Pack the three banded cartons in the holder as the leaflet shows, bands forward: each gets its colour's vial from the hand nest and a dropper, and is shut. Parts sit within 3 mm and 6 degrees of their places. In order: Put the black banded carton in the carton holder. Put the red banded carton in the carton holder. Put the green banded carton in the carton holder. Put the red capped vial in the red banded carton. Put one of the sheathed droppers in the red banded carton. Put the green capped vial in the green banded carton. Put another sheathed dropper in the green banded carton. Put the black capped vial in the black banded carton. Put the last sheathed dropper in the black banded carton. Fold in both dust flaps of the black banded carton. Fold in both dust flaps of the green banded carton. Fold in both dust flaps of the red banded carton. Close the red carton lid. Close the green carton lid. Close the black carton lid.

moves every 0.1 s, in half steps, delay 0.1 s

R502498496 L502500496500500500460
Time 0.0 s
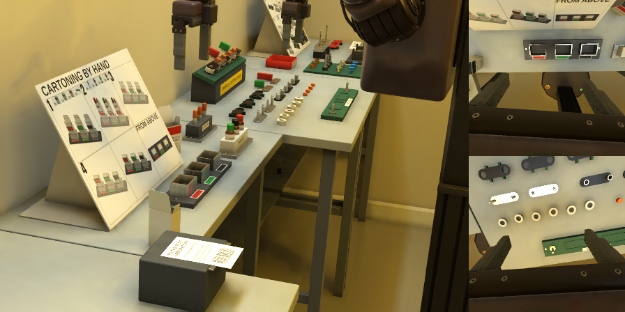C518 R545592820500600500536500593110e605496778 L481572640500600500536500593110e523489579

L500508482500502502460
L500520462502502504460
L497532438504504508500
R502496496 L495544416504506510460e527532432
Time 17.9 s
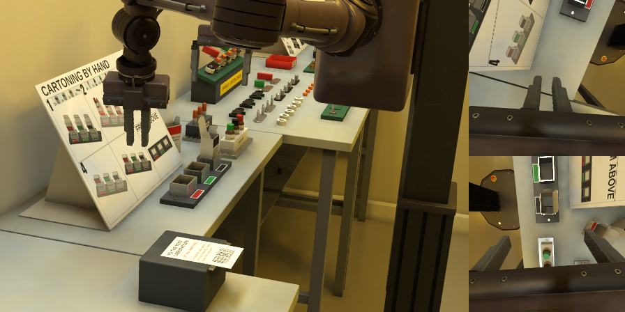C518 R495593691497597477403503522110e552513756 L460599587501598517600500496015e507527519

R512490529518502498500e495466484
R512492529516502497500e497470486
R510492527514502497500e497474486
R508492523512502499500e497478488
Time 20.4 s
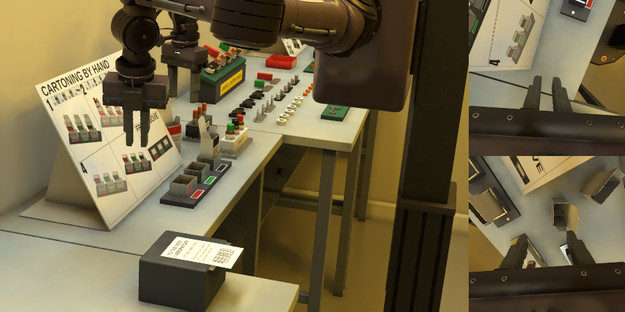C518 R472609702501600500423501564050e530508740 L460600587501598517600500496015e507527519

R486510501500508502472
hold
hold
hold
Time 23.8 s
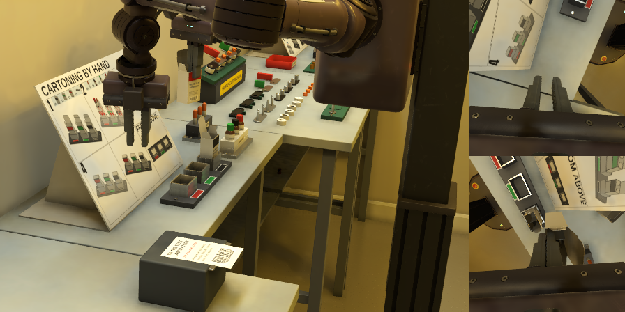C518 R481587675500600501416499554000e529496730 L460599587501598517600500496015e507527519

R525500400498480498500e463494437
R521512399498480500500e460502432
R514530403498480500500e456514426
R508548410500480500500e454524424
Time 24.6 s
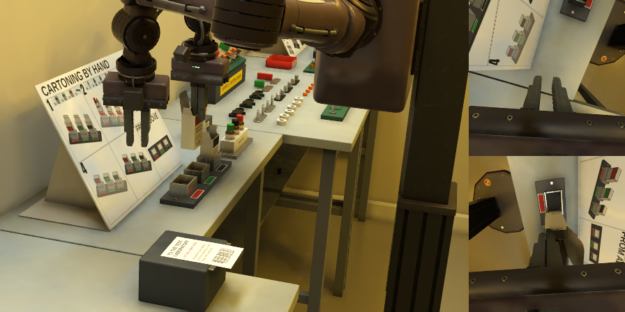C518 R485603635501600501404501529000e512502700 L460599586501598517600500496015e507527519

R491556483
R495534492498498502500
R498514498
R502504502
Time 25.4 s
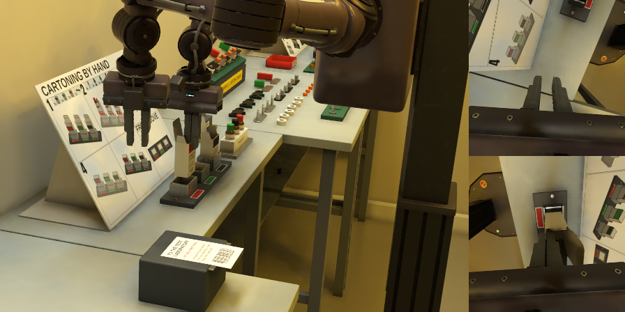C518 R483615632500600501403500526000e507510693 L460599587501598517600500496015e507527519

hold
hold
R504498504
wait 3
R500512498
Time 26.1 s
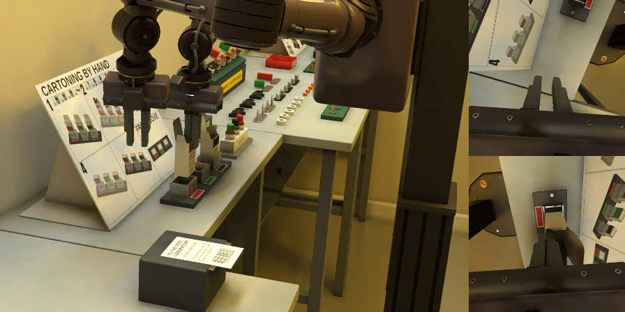C518 R483615632500600501403500526000e507510694 L460599587501598517600500496015e507527519

R500526496
R500532496
R502532498
R504530502
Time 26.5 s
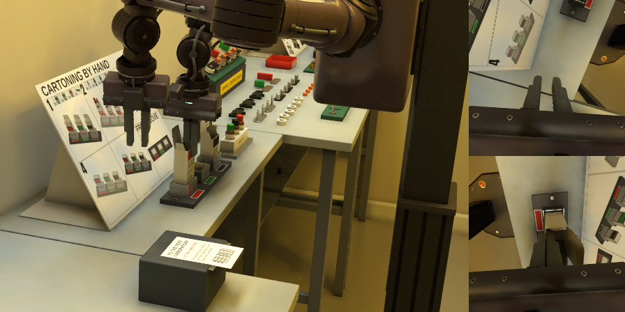C518 R482619631501600501403500526000e506513692 L460599587501598517600500496015e507527519

R504524502500500502515e497510492
R502512502
R502504502
hold
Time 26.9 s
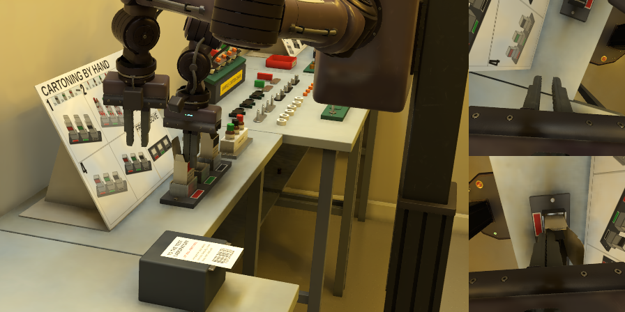C518 R482625631500600501403500526000e505516691 L460599587501598517600500496015e507527519

hold
hold
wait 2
R504468500
R504436500
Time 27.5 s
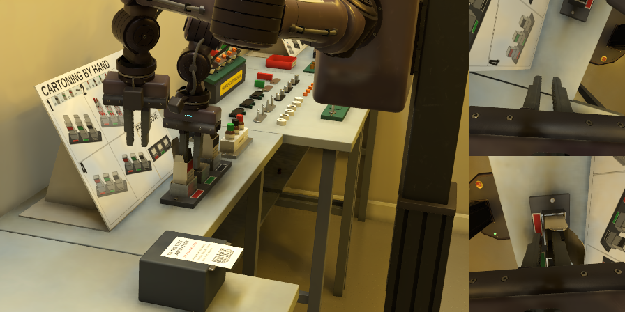C518 R482625631500600501403500526015e505516691 L460599587501598517600500496015e507527519

R510412503500502500500
R524402504500504498500e523446518
R550410506498508500500e526448528
R573426512498512500500
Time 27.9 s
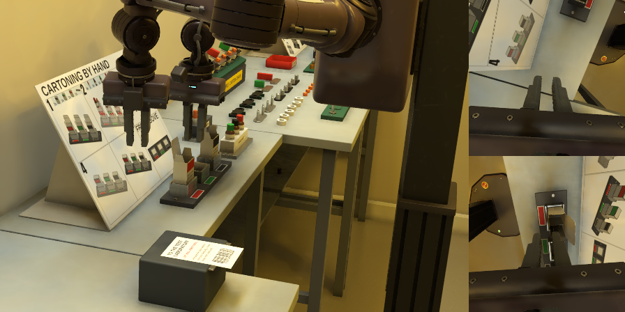C518 R485607631500600501404500527015e509506695 L460599587501598517600500496015e507526519

R573438538498522500500
R559448565496532502500
R529462587494538501500
R499478602494540501500e545502602
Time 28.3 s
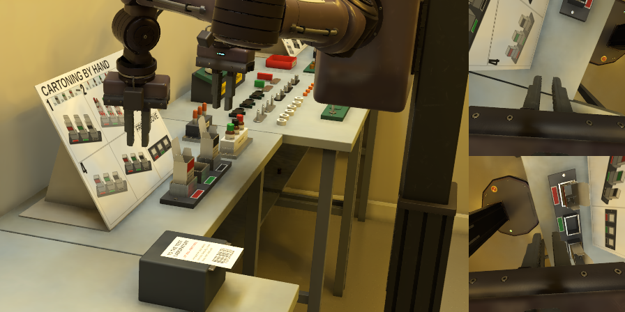C518 R499593639498600498409499542015e516499710 L460599586501598517600500496015e507526519

R477488606494540501500e550508595
R463494603496538504500e549514583
R453500598498536504500e542518568
R448504596498532504500e537520555
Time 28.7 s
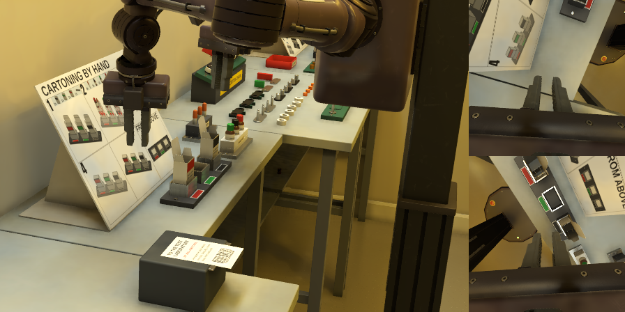C518 R494589662495600494426500567015e527501732 L460599587501598517600500496015e507527519

R444510593498530504500e530522545
R438516589498530504500e521522534
R432522584498526504500e508522521
R429526580500522504500e499522512
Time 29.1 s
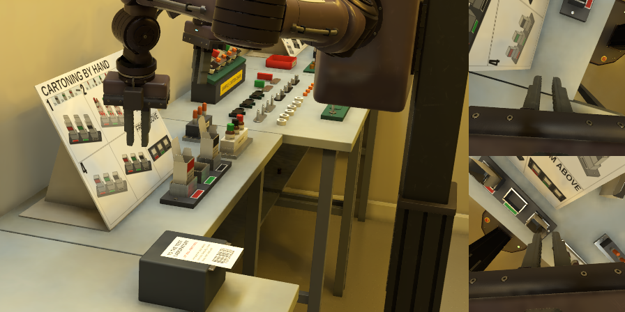C518 R481592682491599493445501583015e534506742 L460599587501598517600500496015e507527519

R427532574500520504500e488524503
R424536568500518504500e478524494
R420540561500516504500e467522483
R419542555500514504500
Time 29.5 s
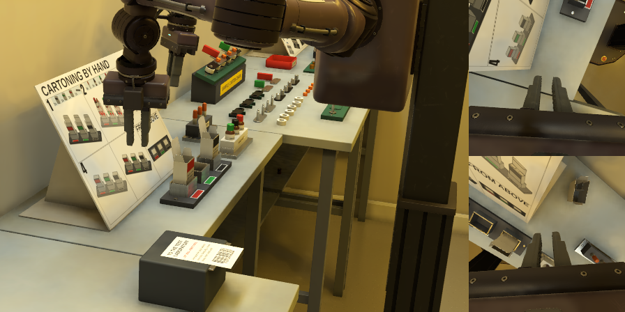C518 R464599699488599494459501591015e532511743 L460599587501598517600500496015e507527519

R424540546500510504500
R433538536500508504500
R450528526500506502500
R469518515
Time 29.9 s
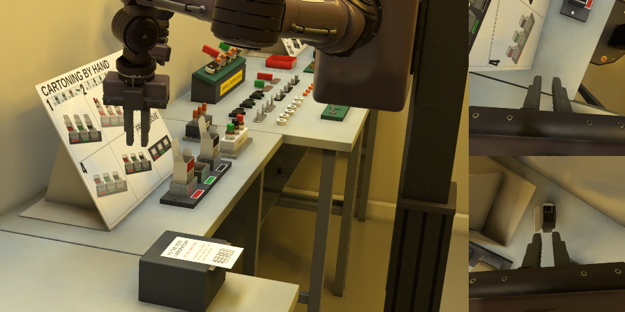C518 R447608710486599495467501594015e524517739 L460599587501598517600500496015e507527519

R488508505
hold
hold
R502498500
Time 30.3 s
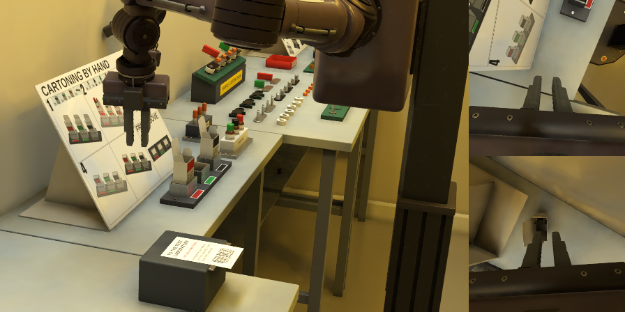C518 R442611712486599495468500595015e521519736 L460599587501598517600500496015e507527518

R502502500500502502500
R502524500500508502500
R504548500500512500500
R504560498500510500500
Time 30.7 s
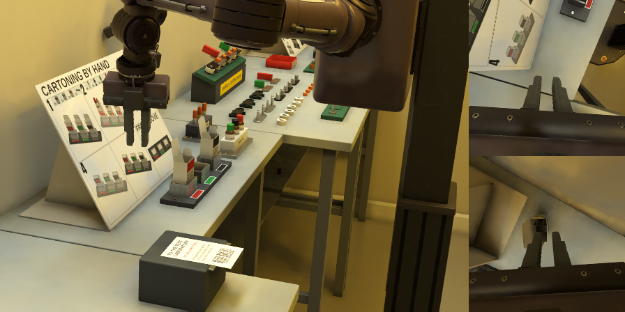C518 R442613712485599495471500596015e521520737 L460599587501598517600500496015e507527519

R502562498500506500500e485530489
R502548500
R504528500
R504512502
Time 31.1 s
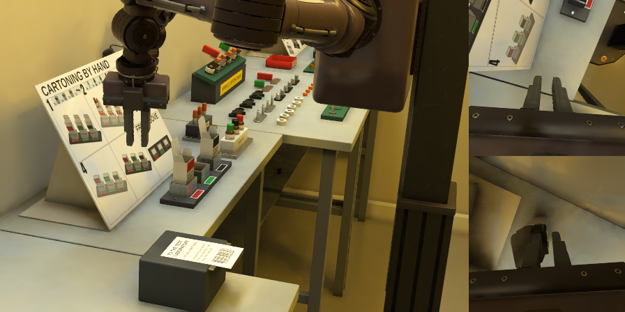C518 R442626711485599496476500597015e518527735 L460599587501598517600500496015e507527519

hold
hold
R504498500500500502485
hold
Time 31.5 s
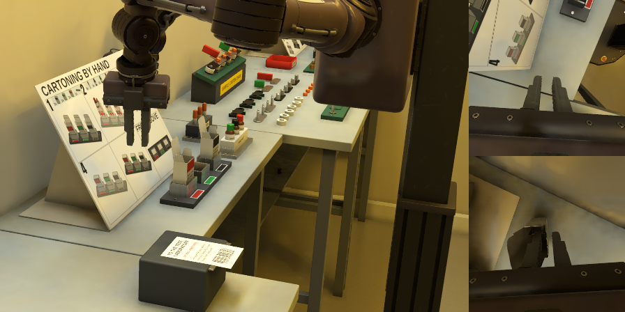C518 R442628712485599496475500597015e518528735 L460599587501598517600500496015e507527519

R502500500
hold
hold
hold
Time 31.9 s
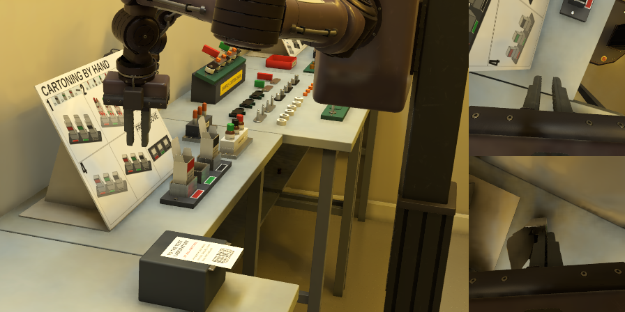C518 R442628711485599496475500597001e519528735 L460599587501598517600500496015e507527519

hold
hold
R504470500
R508440499500498500500
R525420492500492500500
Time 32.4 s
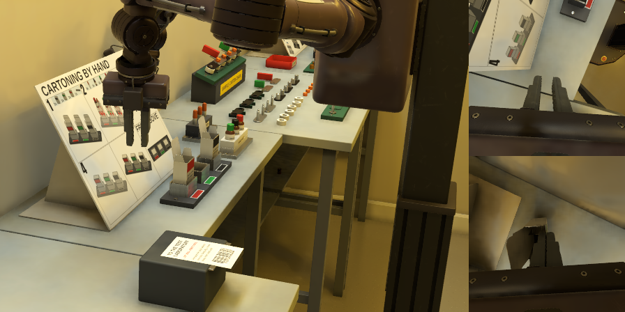C518 R442623711484599496475500597000e519527736 L460599587501598517600500496015e507527519

R546412484500484500500e530448519
R565418473500476500500e540448524
R577432467500466498500e544458526
R584440461500456498500e544464524
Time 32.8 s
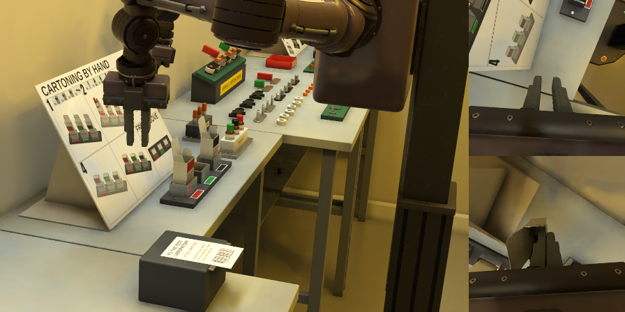C518 R453606707485599494461500592000e527516741 L460599587501598517600500496015e507527518

R584444455500446500500e542466520
R585450451500434498500e537470513
R583454449500426498500e530472507
R577460446498420498500e522474500
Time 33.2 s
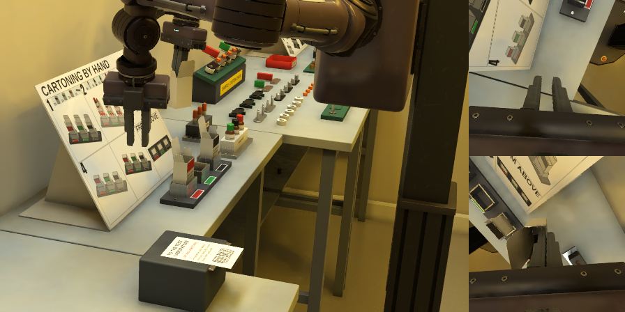C518 R471594696489599489425499566000e537508746 L460599587501598517600500496015e507527519

R569468448498416498500e513474493
R562476451500414498500
R556480453500414500500
R552486454498416500500
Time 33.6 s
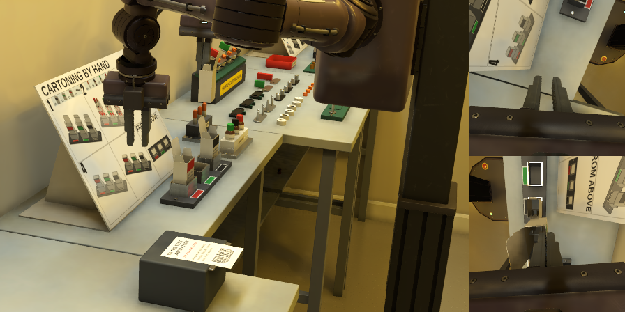C518 R486587685498599485400500508000e541502746 L460599587501598517600500496015e507527519

R548490456498418498500e486476473
R544494460500418498500e481472464
R542496459500416500500e479474464
R538496461500416500500e477476462
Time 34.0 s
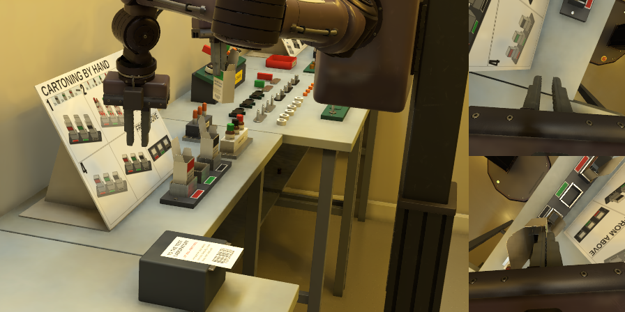C518 R495586676509599487416500446000e539497740 L460599587501598517600500496015e507527519

R533500463500416500500e476476456
R531504465498418500500e476476452
R527506466498418500500
R521510468500418500500
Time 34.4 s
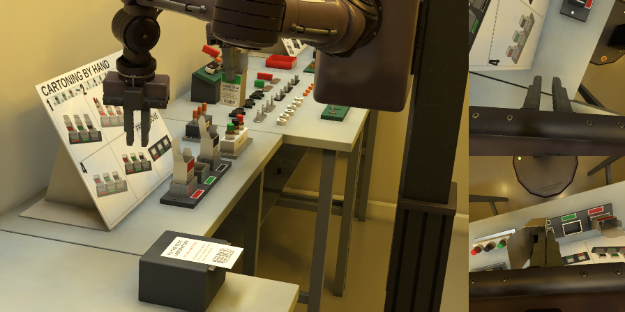C518 R502586667515599495465500406000e535491731 L460599587501598517600500496015e507527519

R517514469500416500500
R511520471498416500500e477482438
R504526472498418500500e480484434
R494534473500418500500
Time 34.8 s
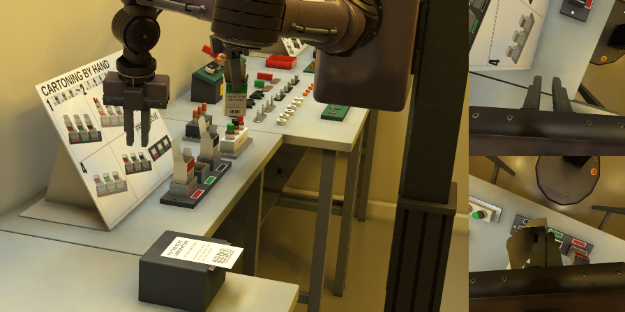C518 R505590660516599505529500404000e529487718 L460599587501598517600500496015e507526519

R484542477500416502500
R470554479498416502500
R457564484498420500500
R453566492500434500500
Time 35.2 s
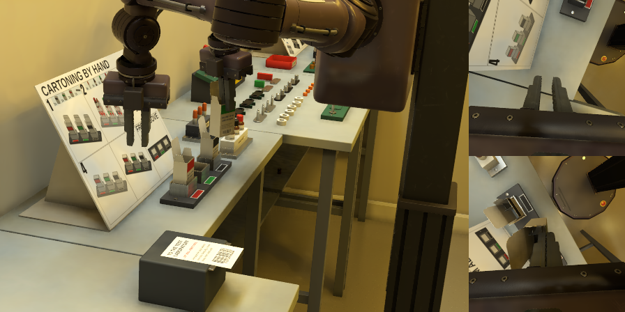C518 R499601654510599513581500441000e524486703 L460599587501598517600500496015e507527519

R452560498500450502500
R462546501498468502500
R476530502498480502500
R490514503
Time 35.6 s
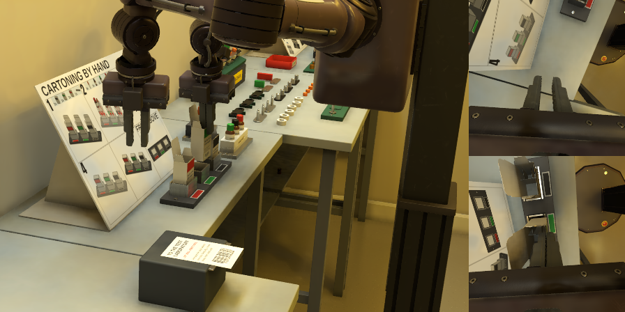C518 R489613653505599515596499471000e517492692 L460599587501598517600500496015e507526519

R500502502
hold
R502498500500500500500
hold
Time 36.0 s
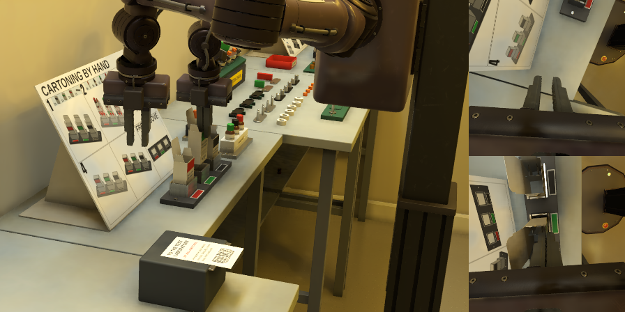C518 R488614653504599515596500474000e516493691 L460599587501598517600500496015e507527519

R502500502e494508501
R504512504e485522507
R504524504e479534508
R502532502502500500500e478536502
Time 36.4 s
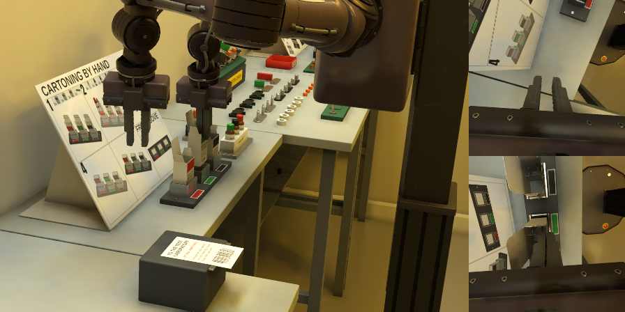C518 R489616654504599515596500474000e515495692 L460599587501598517600500496015e507526519

R502532500e478538500
R502530500e480538504
R502524502500500502515e486530505
R504514502
